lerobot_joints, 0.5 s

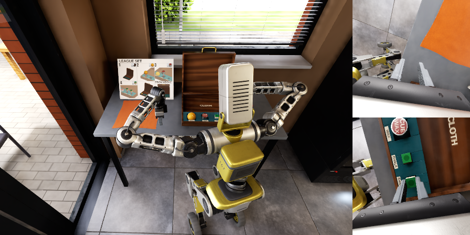R joints 136 62 -109 138 -61 71 1, 288 -142 71, 10 30 -95, 95 -31 0, 24. L joints 147 71 -122 121 -64 101 -53, 323 302 97, 0 0 -100, 98 -18 0, 35. Torso joints 221. Base. Camera -440 428 860, 69 -21 -69, -29 -96 -1
{"right_j1.pos": 135.8, "right_j2.pos": 61.6, "right_j3.pos": -109.4, "right_j4.pos": 138.3, "right_j5.pos": -60.6, "right_j6.pos": 70.7, "right_j7.pos": 1.2, "right_grip.pos": 22, "left_j1.pos": 146.8, "left_j2.pos": 70.9, "left_j3.pos": -122.0, "left_j4.pos": 121.1, "left_j5.pos": -63.8, "left_j6.pos": 100.7, "left_j7.pos": -52.6, "left_grip.pos": 32, "t1.pos": 221.1, "forward.pos": 0.0, "left.pos": 0.0, "turn_left.pos": 0.0}

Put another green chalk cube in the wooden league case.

{"right_j1.pos": 134.9, "right_j2.pos": 54.8, "right_j3.pos": -109.9, "right_j4.pos": 136.2, "right_j5.pos": -60.7, "right_j6.pos": 73.1, "right_j7.pos": 4.0, "right_grip.pos": 13, "left_j1.pos": 146.8, "left_j2.pos": 70.9, "left_j3.pos": -122.0, "left_j4.pos": 121.1, "left_j5.pos": -63.8, "left_j6.pos": 100.7, "left_j7.pos": -52.7, "left_grip.pos": 32, "t1.pos": 221.0, "forward.pos": 0.0, "left.pos": 0.0, "turn_left.pos": 0.0}
